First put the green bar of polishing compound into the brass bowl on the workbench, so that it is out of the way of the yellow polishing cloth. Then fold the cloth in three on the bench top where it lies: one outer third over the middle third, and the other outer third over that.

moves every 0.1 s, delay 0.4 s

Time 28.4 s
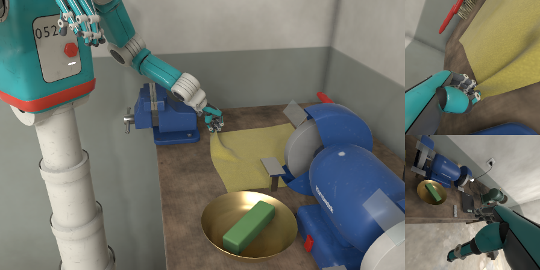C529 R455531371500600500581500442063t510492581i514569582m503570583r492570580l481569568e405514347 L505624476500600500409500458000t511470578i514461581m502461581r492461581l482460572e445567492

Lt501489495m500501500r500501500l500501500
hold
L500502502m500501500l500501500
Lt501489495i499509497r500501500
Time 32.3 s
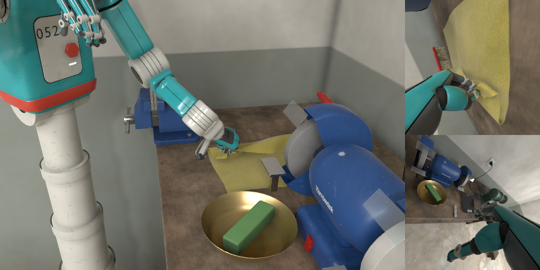C529 R456531371500600500581500442063t510492581i514569582m503570583r492570580l481569568e405514347 L511620440489579561401484503000t510467579i513460583m503466581r492468580l482466572e464570458

Lt501498499i501508497m500498500r500496500l499497500
Lt499508502i501502499m500494501r500492500l499493500
Lt498511503i499499500m500493502r500492500l500493500
Lt499512503
Li500498500l500497500
L500499500t500508500i500494500m500494500r500494500l500494500
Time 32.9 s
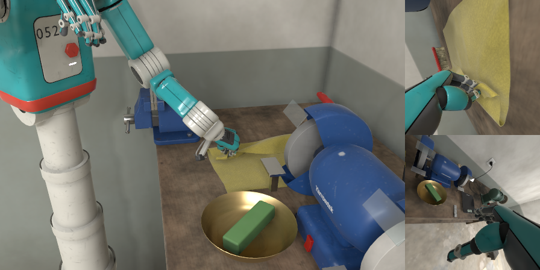C529 R456531371500600500581500442063t510492581i514569582m503570583r492570580l481569568e405514347 L511620440489579561401484503000t511469579i514460583m503464581r492465580l481463572e464570458

L500499499t500505500i500495500
L500497497t500506500i500493500m500493500r500492500l500493500
L500495495r500495500l500495500
L502487494498500500500t500503500
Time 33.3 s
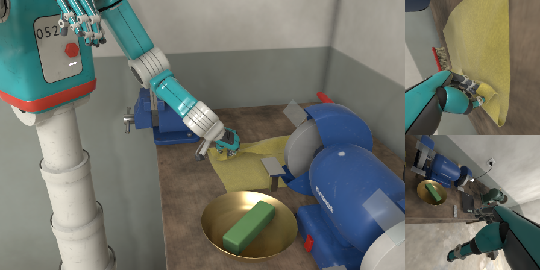C529 R456531371500600500581500442063t510492581i514569582m503570583r492570580l481569568e405514347 L511620440489579561401484503012t510481582i514458583m503458583r492458580l482457572e464570458

L505475496496500501500
L509473500492499501500
L512481503487499501500
L515489505483499501500
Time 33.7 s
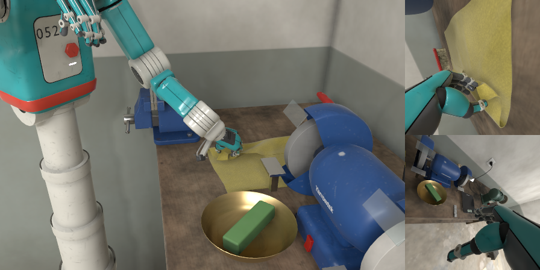C529 R456531371500600500581500442063t510492581i514569582m503570583r492570580l481569568e405514347 L512618438489579560401484503025t510486582i514452583m503452583r492451580l482450572e465570457

L516493505482498501500
L517494505482498501500
L517495506482498502500
L517495506482499502500
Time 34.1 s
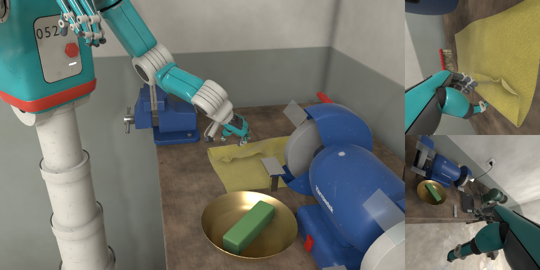C529 R456531371500600500581500442063t510492581i514569582m503570583r492570580l481569568e405514347 L517610438487588546402483505026t510487582i514451583m503451583r492451580l482450572e467569462

L516495505481499501500e509493509
L515495505483498501500
L512496505487498501500
L507497503492499500500
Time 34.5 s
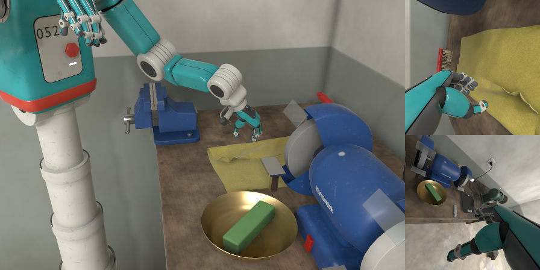C529 R456531371500600500581500442063t510492581i514569582m503570583r492570580l481569568e405514347 L524608439483596521402481507026t510487582i514451583m503451583r492451580l482450572e469567466

hold
hold
hold
hold
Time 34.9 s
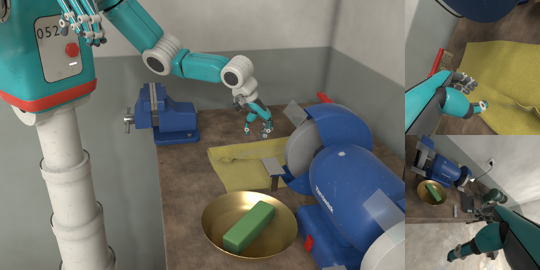C529 R456531372500600500581500442063t510492581i514569582m503570583r492570580l481569568e405514347 L530607440482598502402482509026t510487582i514451583m503451583r492451580l482450572e472565468

hold
L498499500
hold
L498499500
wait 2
Le504497502
Le509491508
Le512487512
Le513484512
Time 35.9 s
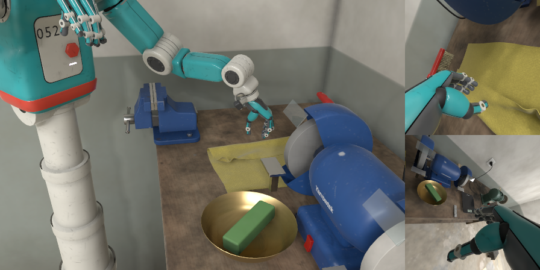C529 R456531371500600500581500442063t510492581i514569582m503570583r492570580l481569568e405514347 L530607440482598502402482509026t510487582i514451583m503451583r492451580l482450572e471565469

Le514484510
Le513483508
Le513483506
Le512483504
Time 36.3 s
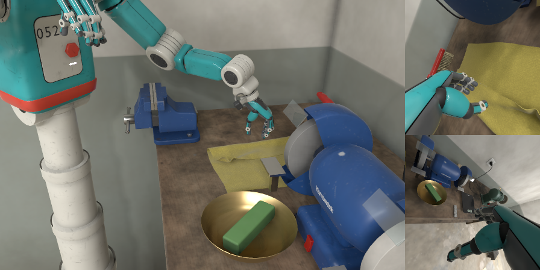C529 R456531371500600500581500442063t510492581i514569582m503570583r492570580l481569568e405514347 L530607440482598502402482509026t510487582i514451583m503451583r492451580l482450572e475560474

Le511484502
L499498500e511484500
Le510485499
Le509485497
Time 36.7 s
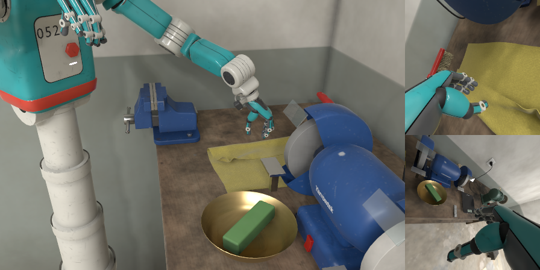C529 R456531372500600500581500442063t510492581i514569582m503570583r492570580l481569568e405514347 L530607440482598502402482509026t510487582i514451583m503451583r492451580l482450572e480553477

L498499501
hold
hold
hold
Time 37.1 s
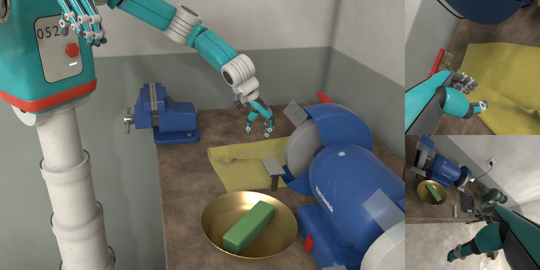C529 R456531372500600500581500442063t510492581i514569582m503570583r492570580l481569568e405514347 L530607440482598502402482509026t510487582i514451583m503451583r492451580l482450572e484547478

R498500500
R498502500
R498505500e502508500 Le503501500
R498507500e503512500
R499509501e503514500 L499498500e502506503
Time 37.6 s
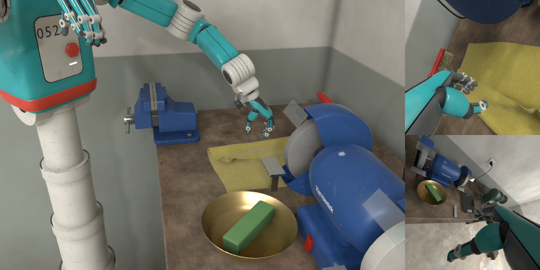C529 R456531372500600500581500442063t510492581i514569582m503570583r492570580l481569568e405514347 L530607440482598502402482509026t510487582i514451583m503451583r492451580l482450572e485546478

R499512501e502514500 Le502507503
R498515500e502517500 Le502509504
R498516500e502519499 Le502510504
R498518500e502521499 Le502511504
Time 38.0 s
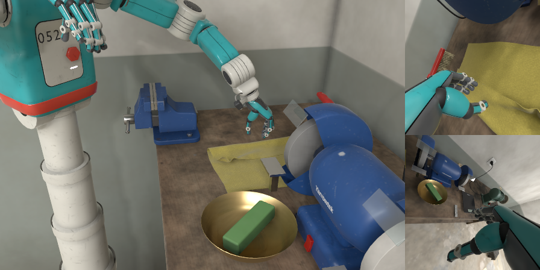C529 R456534372500600500581500442063t510492581i514569582m503570583r492570580l481569568e405518347 L530607440482598502402482509026t510487582i514451583m503451583r492451580l482450572e485547479

R498519500e502522499 L498498500e502512504
R498521500e502523499 Le502513504
R498522501e503524499 Le502514504
R499522500e503525499 Le502515503
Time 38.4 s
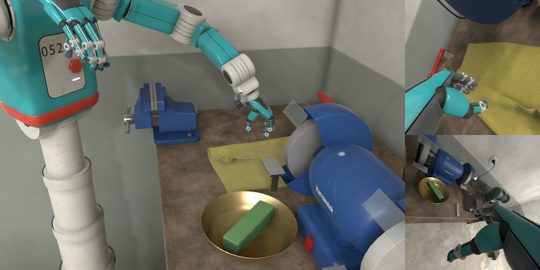C529 R456541372500600500581500442063t510492581i514569582m503570583r492570580l481569568e406525347 L530607440482598502402482509026t510487582i514451583m503451583r492451580l482450572e486551482

R499522500e503525499 Le502515502
R498522500e502524499 Le502514502
R498522500e502524499 Le502515501
R498521500e502523499 Le502515501
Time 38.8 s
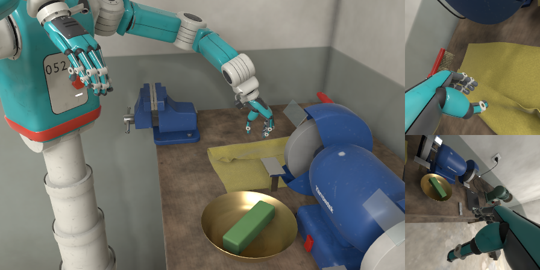C529 R456550372500600500581500442063t510492581i514569582m503570583r492570580l481569568e407535346 L530606440482598502402482509026t510487582i514451583m503451583r492451580l482450572e487556484

R498520501e503522499 L498500500e502515500
R498519501e503521499 Le502514500
R499517500e502520499 Le502514499
R498515500e502518499 Le502513499
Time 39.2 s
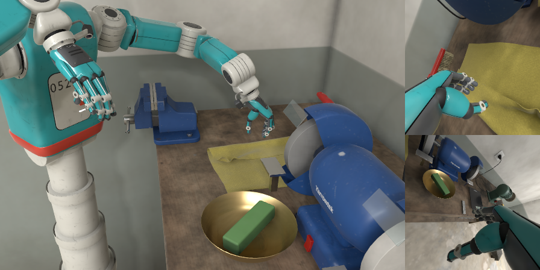C529 R456559371500600500581500442063t510492581i514569582m503570583r492570580l481569568e407545346 L530606440482598502402482509026t510487582i514451583m503451583r492451580l482450572e487562486

R498512500e502515499 Le502511499
R498510500e502512500 Le502509498
R498508500e501510500 L498500500e502507498
R498506500e501507500 Le502506497
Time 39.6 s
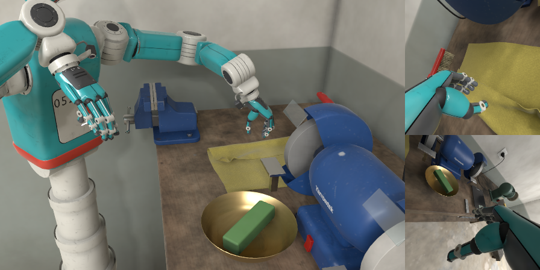C529 R456567372500600500581500442063t510492581i514569582m503570583r492570580l481569568e408553346 L530606440482598502402482509026t510487582i514451583m503451583r492451580l482450572e487567486

hold
hold
hold
L499501500
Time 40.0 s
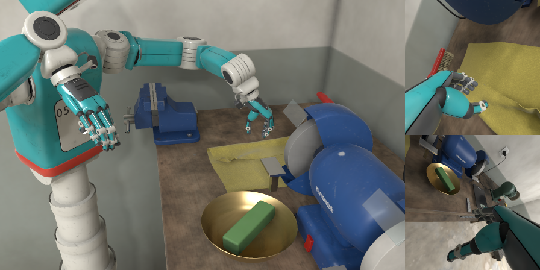C529 R456570371500600500581500442063t510492581i514569582m503570583r492570580l481569568e409556346 L530607440482598502402482509026t510487582i514451583m503451583r492451580l482450572e488570487

L498505500
L496510500
L495517499
L495522499
L494524499
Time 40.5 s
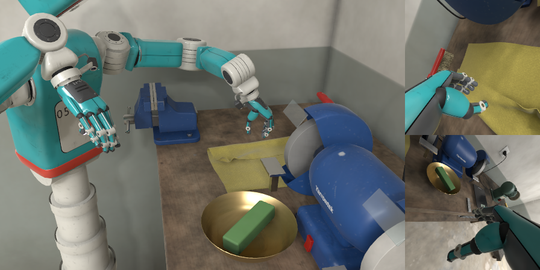C529 R456571371500600500581500442063t510492581i514569582m503570583r492570580l481569568e409557346 L530607440482598502402482509026t510487582i514451583m503451583r492451580l482450572e488570486

L494523500
L495519500
L496514500
L497507499
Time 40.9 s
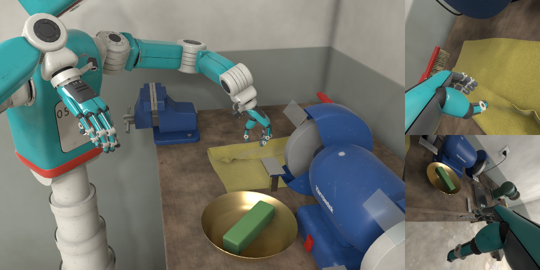C529 R456571371500600500581500442063t510492581i514569582m503570583r492570580l481569568e409557346 L528615440482598502402482509026t510487582i514451583m503451583r492451580l482450572e487573487

hold
hold
hold
hold
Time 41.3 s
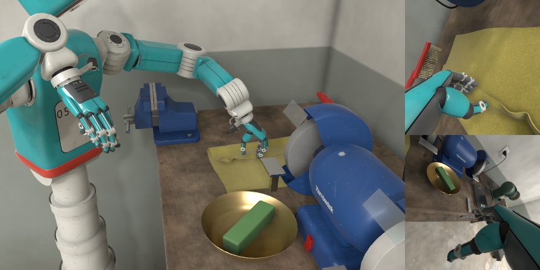C529 R456571371500600500581500442063t510492581i514569582m503570583r492570580l481569568e409557346 L527622440482598502402482509026t510487582i514451583m503451583r492451580l482450572e487575486

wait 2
L497500501
L493501502
L488501503
L482500505
L477500507
L475500507
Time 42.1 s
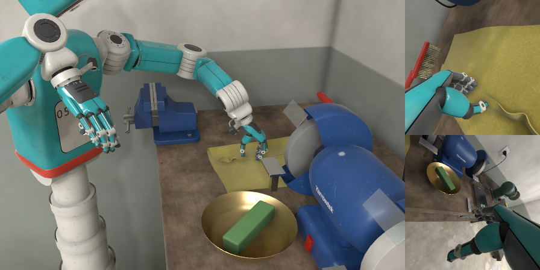C529 R456571371500600500581500442063t510492581i514569582m503570583r492570580l481569568e409557346 L526622440482598502402482509026t510487582i514451583m503451583r492451580l482450572e486575487

L475500507m499500500
L479500506m499499500
L484500504
L491500502
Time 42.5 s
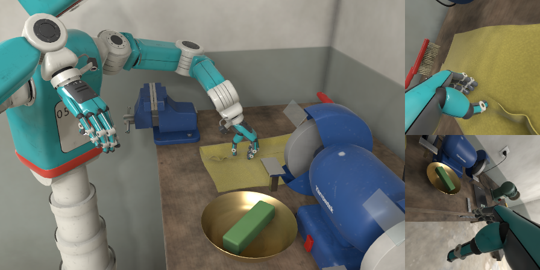C529 R456571371500600500581500442063t510492581i514569582m503570583r492570580l481569568e409557346 L519623442482598502402482509025t510487582i514451583m503451582r492451580l482450572e484573492

Lm500500501
hold
hold
L499490500
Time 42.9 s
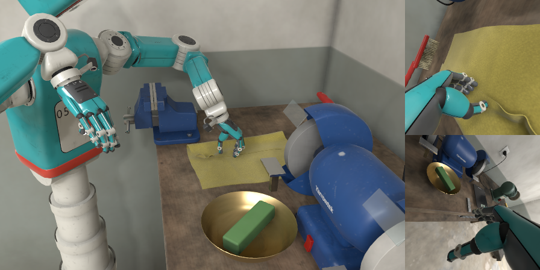C529 R456571371500600500581500442063t510492581i514569582m503570583r492570580l481569568e409557346 L512623444482598502402482509026t510487582i514451583m502451582r492451580l482450572e482571495

L501480500
L513474497499500498500
L527475493499499496500
L539483490499499495500
R499500500 L545492489500499495500
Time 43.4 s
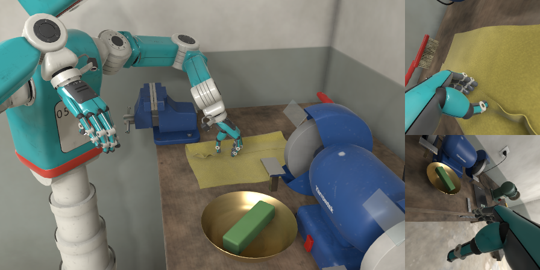C529 R456571371500600500581500442063t510492581i514569582m503570583r492570580l481569568e409557346 L512620444482598502402482509026t510487582i514451583m502451583r492451580l482450572e482570495

L547496489500500494500
L547497489500500493500
L547498489499499493500
L545498489499499494500
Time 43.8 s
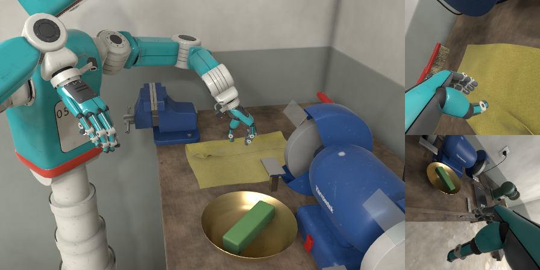C529 R456571371500600500581500442063t510492581i514569582m503570583r492570580l481569568e409557346 L525612441487599501401487508026t510487582i514451583m502451583r492451580l482450572e486572489

L537498490500500495500
L527498493500500496500
L514498497500500497500
hold
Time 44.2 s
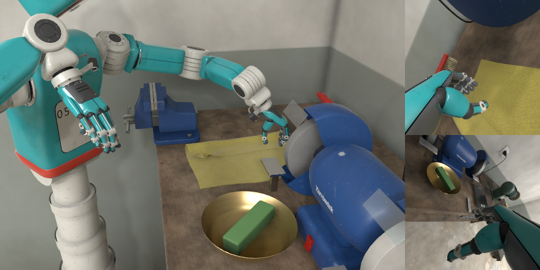C529 R456571372500600500581500442063t510492581i514569582m503570583r492570580l481569568e409557346 L545611436495600500400495507026t510487582i514451583m502451583r492451580l482450572e491575475

hold
hold
L498500500
hold
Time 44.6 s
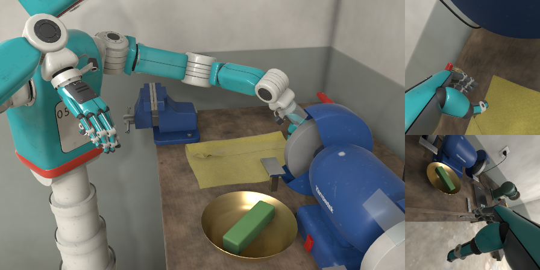C529 R456571371500600500581500442063t510492581i514569582m503570583r492570580l481569568e409557346 L555611434499600500400499507026t510487582i514451583m502451583r492451580l482450572e493575467

hold
L499505492
L500513485
L500521484
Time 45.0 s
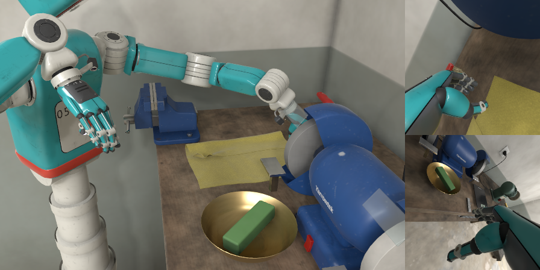C529 R456571371500600500581500442063t510492581i514569582m503570583r492570580l481569568e409557346 L555611434500600500400500507026t510487582i514451583m502451583r492451580l482450572e493575467

L500525490
L498522495
L497516499500501499500
L497508501
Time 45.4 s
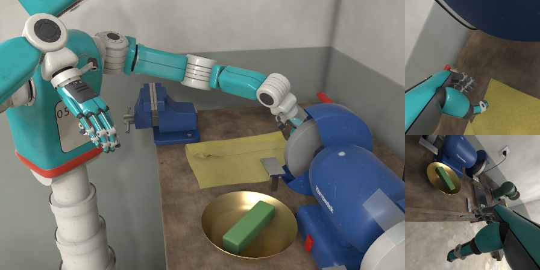C529 R456571371500600500581500442063t510492581i514569582m503570583r492570580l481569568e409557346 L556615430500600500400500507026t510487582i514451583m502451583r492451580l482450572e493577461

hold
hold
Lm501500500
hold
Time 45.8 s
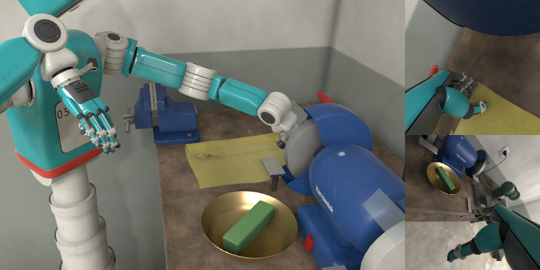C529 R456571371500600500581500442063t510492581i514569582m503570583r492570580l481569568e409557346 L557623427500600500400500508026t510487582i514451583m502451583r492451580l482450572e492579457

L497501501
hold
Li500499500
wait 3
L497501501t500495499i500502500m500501500r500506500l500505500
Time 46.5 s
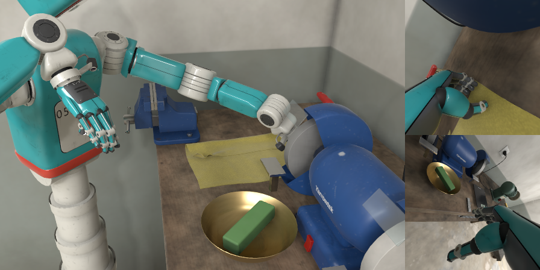C529 R455571371500600500581500442063t510492581i514569582m503570583r492570580l481569568e409557346 L556623427500600500400500508026t510487582i514451583m503451583r492451580l482450572e492579457

L496501501t501487497i500506499m500503499
L495501501t502480494i500510498m500505499
L494501502t502481493i500511497m500506498l500503500
L494500502t501487495i500509498m500505499r500503500l500503500
L494500502i500506499m500505500r500504500l500504500
L494500501t500497499
L494500501t501496499i499506499m500504500r500504500l500504500
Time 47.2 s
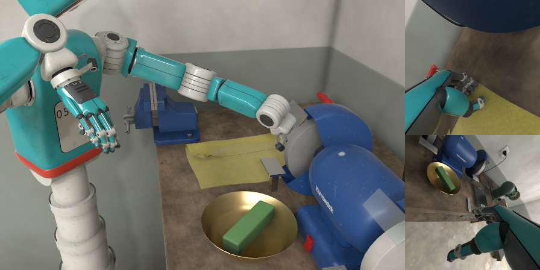C529 R456571371500600500581500442063t510492581i514569582m503570583r492570580l481569568e409557346 L556624427501600500400501508007t511473579i514457581m503455581r492456580l482454572e492580458

L494501501t501495499i499506498
L494501501i499507498m500503500r500503500l500503500
Lt501494498i500508498m500503500r500503500l500503500
Lt501493497
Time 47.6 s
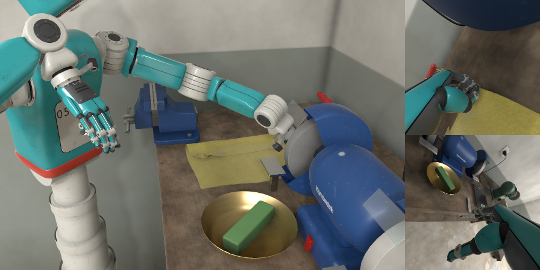C529 R456571371500600500581500442063t510492581i514569582m503570583r492570580l481569568e409557346 L555624428501600500400501508000t511466576i514462581m503460581r492460580l482458572e492580460

Li500509497m500503499r500502500l500502500
L497502501t502492496m500503499r500502500l500502500
Li499509497r500502500l500502500
Lm500503499
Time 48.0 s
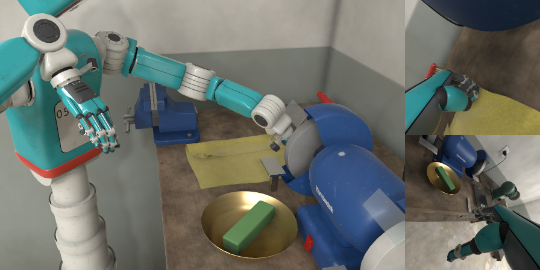C529 R455571371500600500581500442063t510492581i514569582m503570583r492570580l481569568e409557346 L554624428501600500400501508000t511466577i514462582m503463581r492464580l482462572e492581462

L498498501500500500500t502492496
L497495503t502491495i500510496m500503499r500501500l500501500
L497490505501500501500
L495482508503500502500m500503499
L493475512503501501500
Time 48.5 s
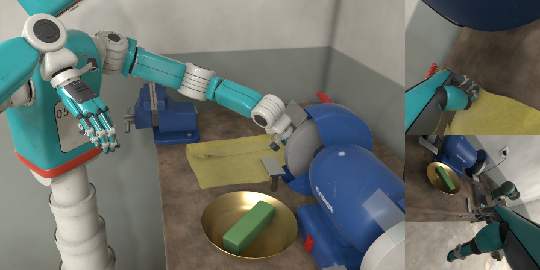C529 R455571371500600500581500442063t510492581i514569582m503570583r492570580l481569568e409557346 L553624428501600500400501508000t510465578i513463582m503464581r492466580l482465573e492581462

L490474519504505501500
L488477526505508501500t500507504i499502500m500502501r500504500l500503500
L491486519503506501500t500506504i499503500m500503501r500505500l501504500
L495495507501503500500t500504504m500503501r500501500l500501500
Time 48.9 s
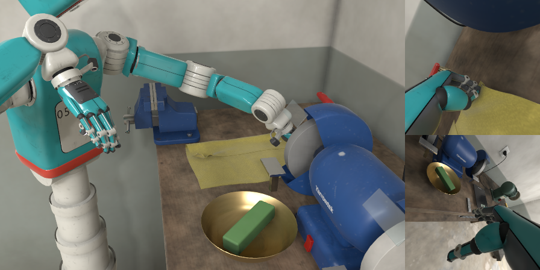C529 R456571371500600500581500442063t510492581i514569582m503570583r492570580l481569568e409557346 L553619430499600502400499508000t510465578i515464582m503465581r492467580l482466573e492578466

Lt500500502i499504500m501500500r500498500l500499499
Lt501494498i499505498m500502499
L499500498t500497498i500504499m500501499r500498500l499497500
L502502493498498500500t500504499i500497499m500496500r500493501l498494501
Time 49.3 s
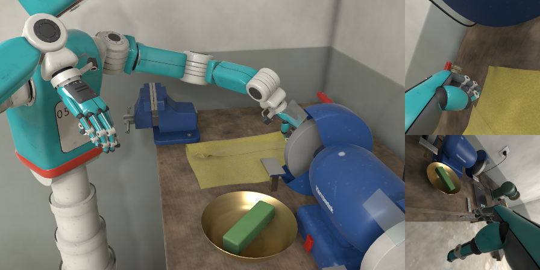C529 R456571372500600500581500442063t510492581i514569582m503570583r492570580l481569568e409557346 L550611438499600507401497516000t510470581i514464583m502467583r491471580l482468573e491576475

L507506487497495500500t500514500i500489500m500490500r500488501l499488501
L511512481495493499500t500519501i500486500m500483501r500482501l500483500
L511518481495493499500i500488500m500487500r500487500
L506521487m500491500r500492499
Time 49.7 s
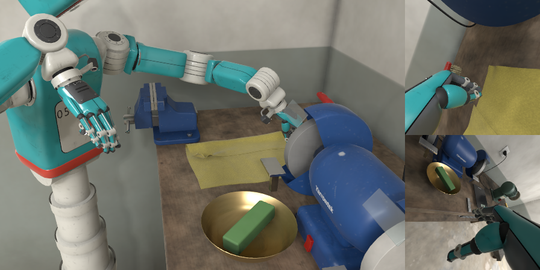C529 R456571371500600500581500442063t510492581i514569582m503570583r492570580l481569568e409557346 L550612437499600507401497517000t510469582i514464583m502467583r491468580l481466572e492576473

L501520495l501497499
L498516500
L497511501
L497505500
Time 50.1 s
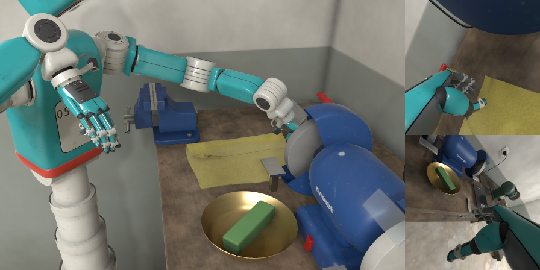C529 R456571371500600500581500442063t510492581i514569582m503570583r492570580l481569568e409557346 L555618430498600501400498508026t510487582i514451583m503452583r491451581l481449573e493579462

hold
hold
hold
Lt500498499i500502500m500502500r500502500l500502500
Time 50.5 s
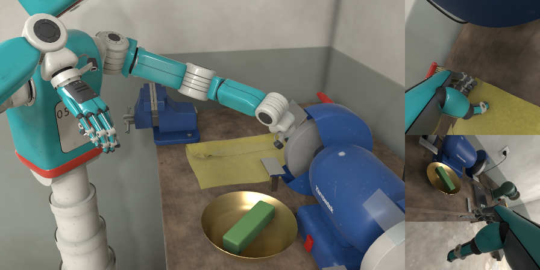C529 R455571372500600500581500442063t510492581i514569582m503570583r492570580l481569568e409557346 L555623429499600500400499508030t510489582i514449583m502449583r491449580l482448572e492580460

Lt501491499i500503500r500505500l500506500
L496502501t501483496i500507499m500503499
Lt502478493i500511498m500505499
L495502502t502482494i500512498m500506499r500503500l500502500
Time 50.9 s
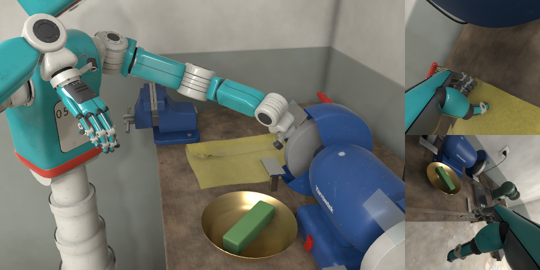C529 R455571371500600500581500442063t510492581i514569582m503570583r492570580l481569568e409557346 L555623429500600500400500508029t510489582i513450583m502450582r491450580l482448572e492580459

L495501502i500510498r500503500l500502500
L495501502i500506499m500505500r500504500l500504500
L495501501t500495498i500507498r500504500l500504500
L495501501t500494498i500508498m500504500r500504500l500504500
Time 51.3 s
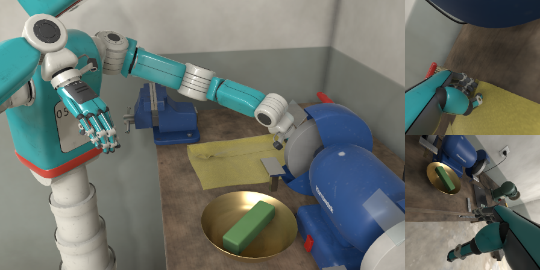C529 R456571371500600500581500442063t510492581i514569582m503570583r492570580l481569568e409557346 L555624429499600500400499508002t511469577i513458581m502455581r491454580l482454572e492580460

L495502501l500503500
L495502502t500493497m500503499r500502500
L495502502i500510497r500502500l500502500
L495502502t500493496m501503499r500502500l500502500
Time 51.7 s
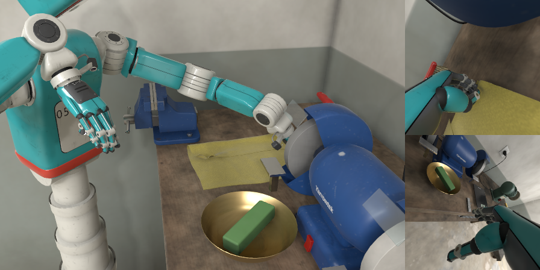C529 R456571371500600500581500442063t510492581i514569582m503570583r492570580l481569568e409557346 L554624429499600500400499508000t512467577i513458581m502459581r491459581l482458572e492581461

L495502501
L495503501
Li500511497
hold
